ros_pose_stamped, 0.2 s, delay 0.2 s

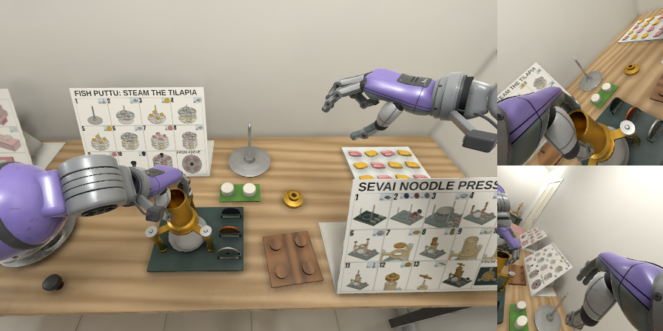R 448 -182 363, 32 38 -86, 56 66 50, 60, tips 15 10 124, 24 85 125, 7 85 125, -10 40 66. L 372 167 184, -1 1 -100, -96 29 1, 51, tips 15 -14 125, 23 -80 125, 6 -80 125, -10 -40 61. Base. Head 0 48. Camera 97 1 621, 67 0 -74, 0 -100 0
right_pose: {position: {x: 0.4484, y: -0.1824, z: 0.3627}, orientation: {x: 0.332, y: 0.907, z: 0.244, w: 0.089}}
right_gripper: {position: 0.0599}
right_thumb: {thumb_x: 0.0151, thumb_y: 0.0097, thumb_z: 0.1244}
right_index: {index_x: 0.0239, index_y: 0.0846, index_z: 0.1255}
right_middle: {middle_x: 0.0065, middle_y: 0.0846, middle_z: 0.1254}
right_ring: {ring_x: -0.0100, ring_y: 0.0400, ring_z: 0.0660}
left_pose: {position: {x: 0.3724, y: 0.1668, z: 0.1836}, orientation: {x: -0.596, y: 0.803, z: 0.007, w: 0.002}}
left_gripper: {position: 0.0506}
left_thumb: {thumb_x: 0.0154, thumb_y: -0.0144, thumb_z: 0.1245}
left_index: {index_x: 0.0231, index_y: -0.0798, index_z: 0.1250}
left_middle: {middle_x: 0.0060, middle_y: -0.0803, middle_z: 0.1248}
left_ring: {ring_x: -0.0097, ring_y: -0.0400, ring_z: 0.0610}
base: {forward: 0.0000, left: 0.0000, turn_left: 0.000}
head: {pan: -0.001, tilt: 0.838}

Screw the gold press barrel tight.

right_pose: {position: {x: 0.4491, y: -0.1830, z: 0.3622}, orientation: {x: 0.333, y: 0.907, z: 0.244, w: 0.088}}
right_gripper: {position: 0.0595}
right_index: {index_x: 0.0239, index_y: 0.0848, index_z: 0.1255}
right_ring: {ring_x: -0.0100, ring_y: 0.0403, ring_z: 0.0657}
left_pose: {position: {x: 0.3727, y: 0.1666, z: 0.1831}, orientation: {x: -0.263, y: 0.965, z: 0.004, w: -0.001}}
left_gripper: {position: 0.0360}
left_thumb: {thumb_x: 0.0165, thumb_y: -0.0421, thumb_z: 0.1185}
left_index: {index_x: 0.0221, index_y: -0.0671, index_z: 0.1232}
left_middle: {middle_x: 0.0060, middle_y: -0.0666, middle_z: 0.1218}
left_ring: {ring_x: -0.0097, ring_y: -0.0405, ring_z: 0.0580}
head: {pan: -0.001, tilt: 0.837}
